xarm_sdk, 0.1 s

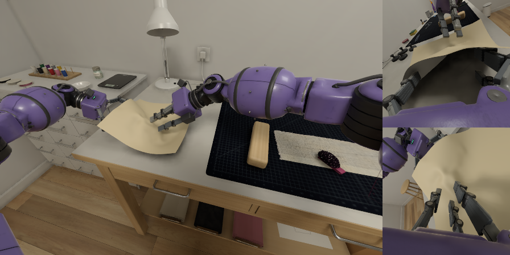R 620 267 85, -7 82 -57, 58 -43 -69, 27. L 646 415 59, 23 -90 -38, -97 -18 -17, 128. Camera 197 23 429, 75 21 -63, 26 -96 0
right.set_servo_cartesian([620.5, 266.7, 84.8, -129.8, -26.4, 25.2])
right.set_gripper_position(177)
left.set_servo_cartesian([646.2, 414.8, 58.7, -155.3, -65.3, -102.3])
left.set_gripper_position(848)

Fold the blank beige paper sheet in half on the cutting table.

right.set_servo_cartesian([616.7, 271.3, 83.8, -125.0, -10.5, 11.3])
right.set_gripper_position(45)
left.set_servo_cartesian([646.1, 414.9, 58.7, -155.3, -65.3, -102.3])
left.set_gripper_position(850)
